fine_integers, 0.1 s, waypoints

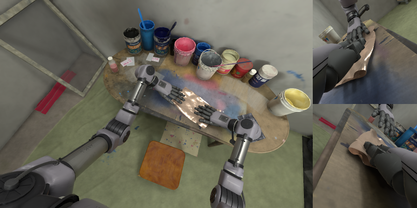R 546 -156 465, 7 28 -96, 23 93 29, 31, tips 55 104 74, 30 144 96, 5 155 100, -20 145 97, -44 122 85. L 566 117 510, 2 -26 -97, -4 97 -26, 29, tips 55 -104 74, 30 -143 97, 5 -152 103, -20 -145 98, -45 -123 84. Base. Camera 216 26 1198, 39 18 -91, 42 -91 0
54582,-15552,46454,3652,30466,4441,3056,5536,10398,7434,3036,14372,9616,500,15535,9955,-2015,14498,9678,-4430,12219,8537,56638,11747,50978,-650,31035,-4042,2853,5514,-10385,7419,3026,-14278,9656,500,-15197,10298,-2012,-14488,9764,-4458,-12338,8404,0,0,0

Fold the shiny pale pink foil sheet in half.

51472,-14789,45954,6397,29926,3941,1525,5608,10347,7434,2945,14036,10017,500,14617,10883,-1932,14158,10039,-4378,12155,8502,56572,9512,50978,-2590,30623,-4544,2800,5587,-10334,7414,3023,-14348,9691,500,-15284,10209,-2001,-14424,9829,-4428,-12410,8365,-7,3,1
